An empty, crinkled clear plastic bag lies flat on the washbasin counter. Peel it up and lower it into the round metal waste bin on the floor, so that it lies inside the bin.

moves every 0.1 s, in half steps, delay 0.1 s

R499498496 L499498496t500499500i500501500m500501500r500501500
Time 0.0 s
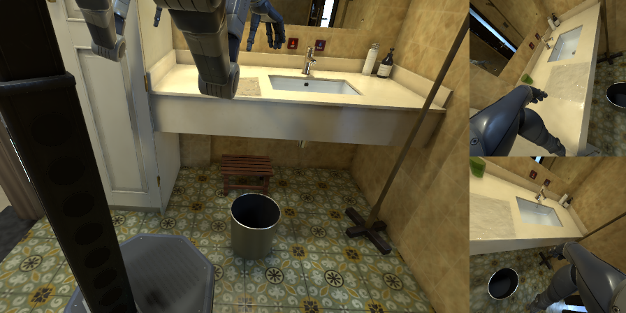C532 R523534473500600500572500569096t515488623i521606624m504606625r487607622l472604602e492546413 L438528530500600500427500431096t515512623i521394624m504394625r487393622l472396602e393544489

R510498486 L514504498502498500500t500496501i500502501r500502500l500501501e495502497
R527498471 L536514496504494497500t500486503i500507502m500505500r500504500l500503502e489504494
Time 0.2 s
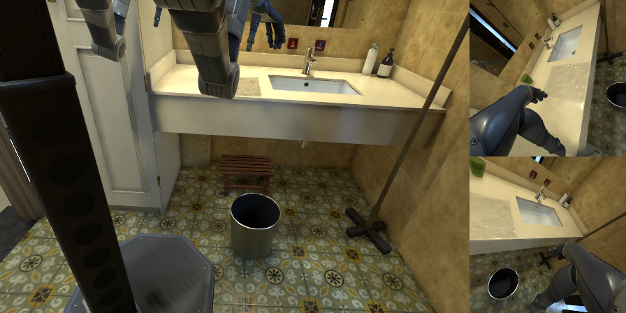C532 R524534472500600500572500569096t515488623i521606624m504606625r487607622l472604602e492546412 L439528530500600500428500431096t515510623i521396625m504394625r487394622l472396602e392544489

R546498451 L563520499505490495500t500496501i500504501m500501500e485500495
R560498435 L584522505507488493500t499500500i500502500m500501500r500501500l500499500e500500500
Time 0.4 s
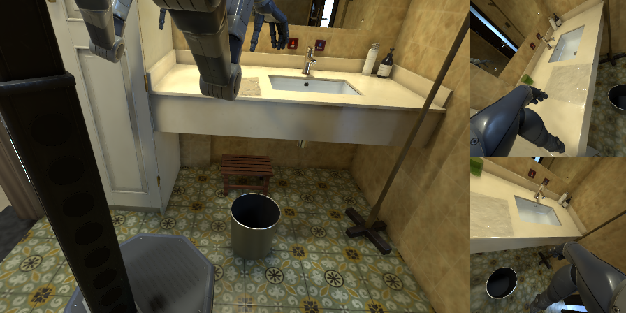C532 R528534468500600500572500569096t515488623i521606624m504606625r487607622l472604602e494547411 L445531530502600502430502428089t515503625i521400626m504397625r488397622l472398604e391544489

R568498425 L595522518509486492500t500502500i500499500m500501500r500503500l500502501e525502506
R571502420 L597520530509488492500t500491501i500504501m500504500r500506500l500504502e543500513
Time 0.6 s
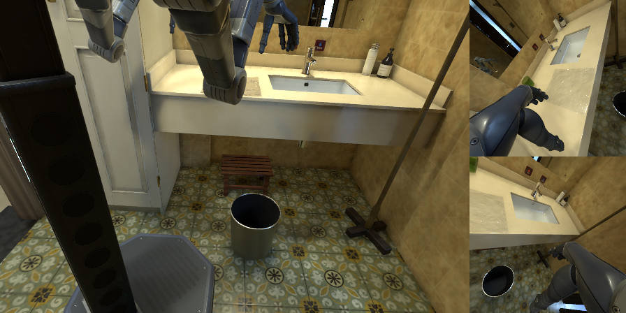C532 R536533460500600500572500569096t515488623i521606624m504606625r487607622l472604602e497548408 L456533532504600505434506425093t515506625i521399625m504397625r488397622l472399604e393544489

R569500421 L594512538507488493500t500497500i500504500r500504500e548490520
R567496421 L591504545507488495500t500499499m500505500r500504500l500502501e551480525
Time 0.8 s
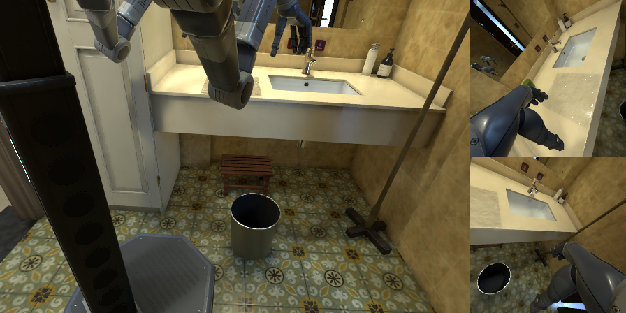C532 R544534451500600500572500569096t515488623i521606624m504606625r487607622l472604602e501549406 L466535537506600507438509422083t515500626i521403626m504400625r488402622l472403606e398543492

R559496431 L590502549506490497500t500501499i500501499m500505500r500504500l500501501e554472529
R549500445 L587502556504492497500t500498499i500503499m500505500r500504500l500502501e556466531
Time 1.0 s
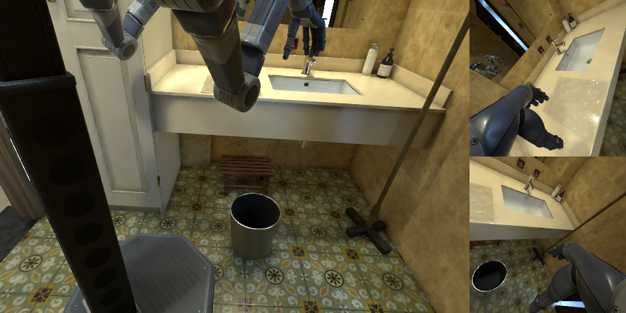C532 R550533444500600500572500569096t515488623i521606624m504606625r487607622l472604602e504549404 L476535543506599509441511420084t515502625i521404626m504403625r488404622l472404607e404540495

R533502466 L582506563500494500500t500496500i500504500m500505500r500504500l500503501e556462531
L577512570498496502500t500495500m500502500r500505500l500504501e560456528
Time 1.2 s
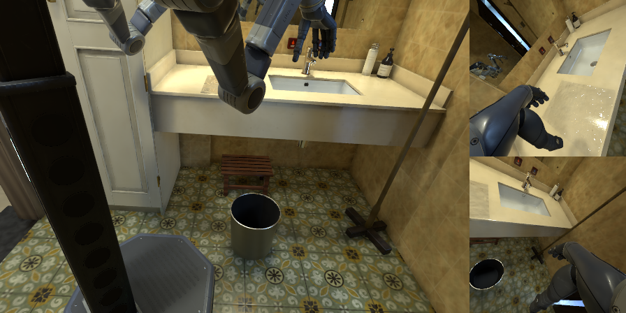C532 R554534440500600500572500569096t515488623i521606624m504606625r487607622l472604602e506549403 L485536549506599509443511419078t515499624i521407625m504406625r488406622l472406607e410535498

R499498496 L572516575496498503500t501482500i500509501m500506500e563450525
R498498498 L568520577493500505500t500498500i500503500m500504500r500502500e569440522
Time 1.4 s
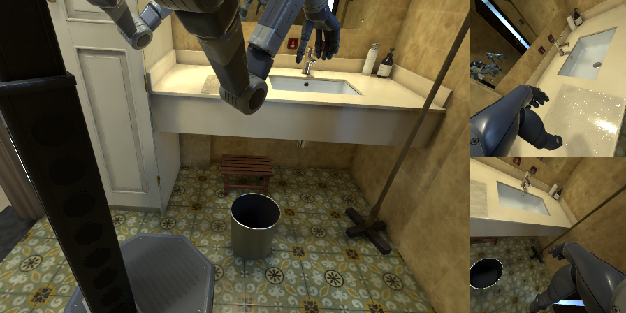C532 R555534440500600500572500569096t515488623i521606624m504606625r487607622l472604602e506549403 L493538558504600507443508418071t515494625i521409626m504407625r488409622l472408608e416530501

L559520567491502506500t500487500i500508500m500505500e568438518
L545518549491502506500t499507500i500498500m500501500
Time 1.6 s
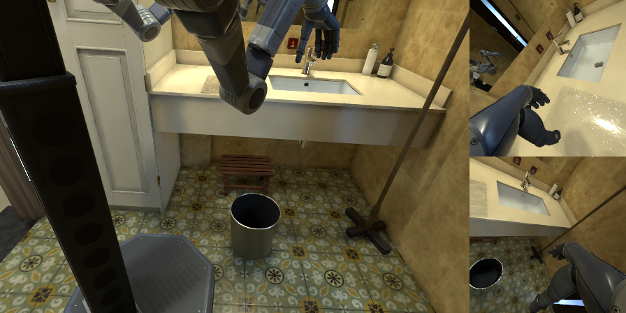C532 R555534440500600500572500569096t515488623i521606624m504606625r487607622l472604602e506549403 L499541565501600502442503418063t515490625i521413626m504411625r488410622l472409608e424523503

L525512528i500498500
L510502508m500499500
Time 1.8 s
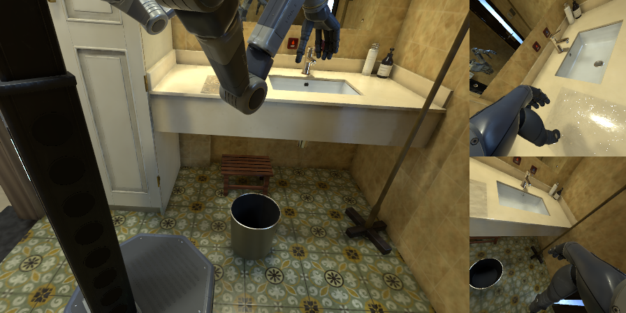C532 R555534440500600500572500569096t515488623i521606624m504606625r487607622l472604602e506549403 L503543569500600500442500418066t515492625i521412626m504411625r488410622l472409608e428519504

L500498500500500500500
hold
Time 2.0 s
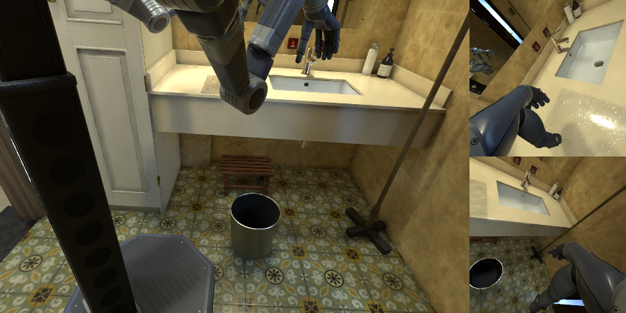C532 R555534440500600500572500569096t515488623i521606624m504606625r487607622l472604602e506549403 L503543569500600500442500418069t514495625i521411626m504411625r488410622l472409608e429519504

hold
hold
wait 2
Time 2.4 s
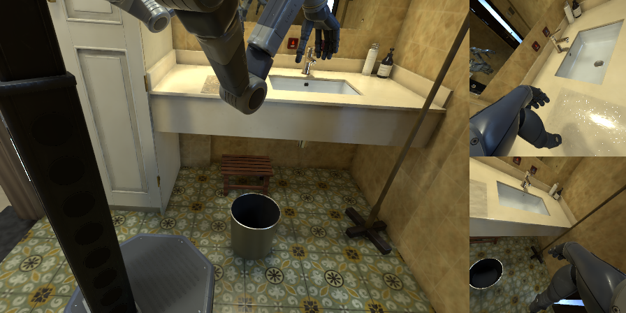C532 R555534440500600500572500569096t515488623i521606624m504606625r487607622l472604602e506549403 L503543569500600500442500418070t514495625i521411626m504411625r488410622l472409608e429519504

R499498494 L499496496
hold
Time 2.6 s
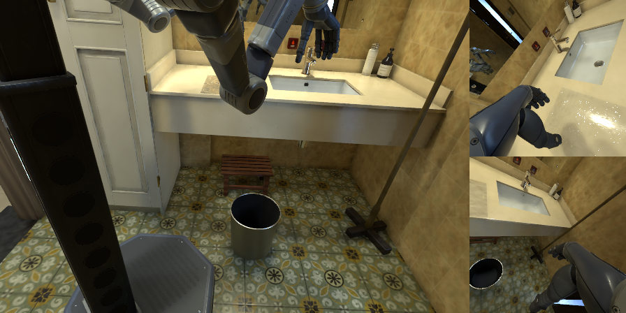C532 R555534440500600500572500569096t515488623i521606624m504606625r487607622l472604602e506549403 L503543569500600500442499418070t514495625i521411626m504411625r488410622l472409608e429519504

L499496496
hold
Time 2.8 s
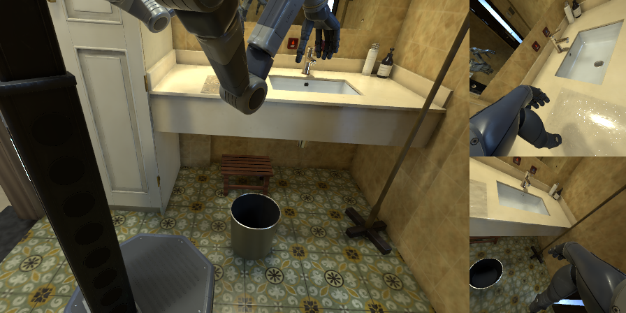C532 R555533439500600500572500569096t515488623i521606624m504606625r487607622l472604602e506549403 L503542569500600500442500418070t514495625i521411626m504411625r488410622l472409608e429518504

hold
R500500498
R500506498e500508500 L499506496e502506500
R500518498e500520500 L499518496e502518500
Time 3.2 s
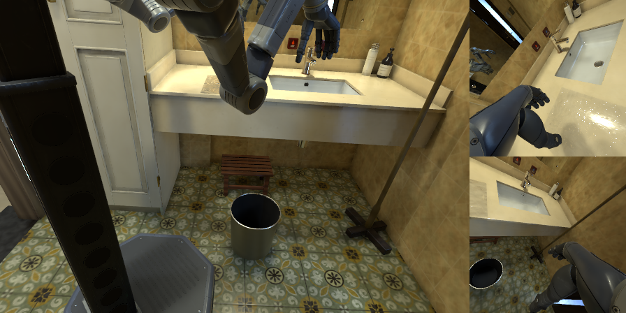C532 R555534439500600500572500569096t515488623i521606624m504606625r487607622l472604602e506550402 L503543569500600500442500418070t514495625i521411626m504411625r488410622l472409608e429519504

R500532498e500532502 L498530498e502530500
R500542498e500542500 L500540498e502540500
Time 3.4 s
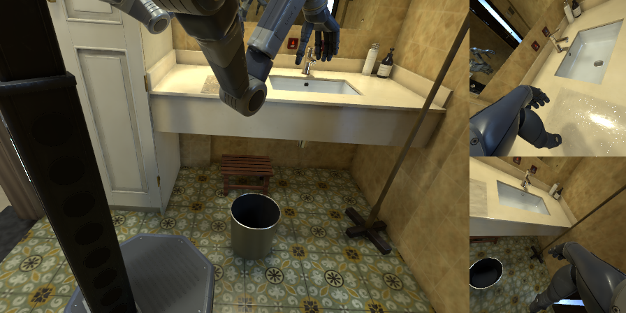C532 R555536439500600500572500569096t515488623i521606624m504606625r487607622l472604602e506553402 L503545569500600500442500418070t514495625i521411626m504411625r488410622l472409608e429522504

R500550498e497548496 L500550498e502546498
R500550498e495548495 L499552496e502548498
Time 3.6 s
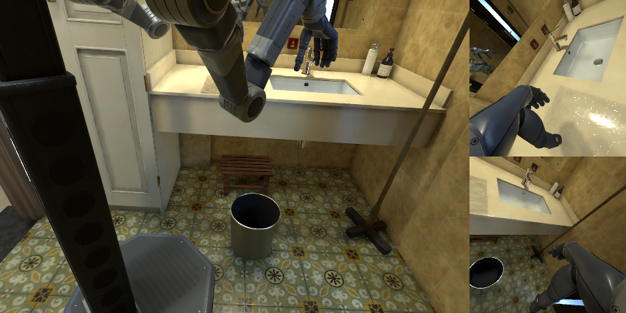C532 R555542439500600500572500569096t515488623i521606624m504606625r487607622l472604602e506558402 L503551569500600500442500418070t514495625i521411626m504411625r488410622l472409608e429528504

R497544496e497544496 L499544496e502544498
R497540496e500542498 L500538498e502540500
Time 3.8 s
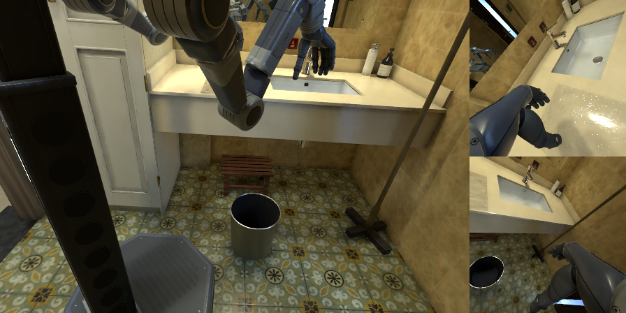C532 R555546439500600500572500569096t515488623i521606624m504606625r487607622l472604602e506561402 L503555569499600500442499418070t514495625i521411626m504411625r488410622l472409608e429530504

R500540498e500540500 L500538498e502538500
R500538498e502538502 L500536498e502538500
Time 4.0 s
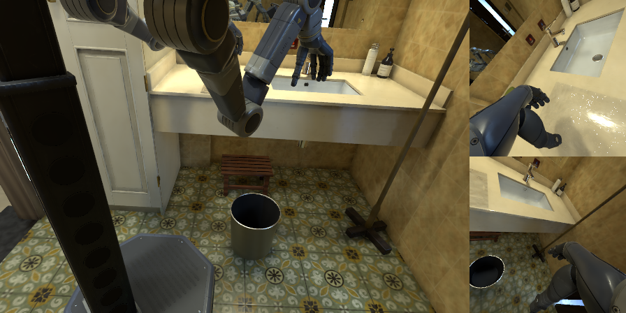C532 R555552439500600500572500569096t515488623i521606624m504606625r487607622l472604602e506568401 L503561569500600500442500418070t514495625i521411626m504411625r488410622l472409608e429537504

R500538498e502540502 L500536498e502540500
R500540498e500542500 L499540496e502542500
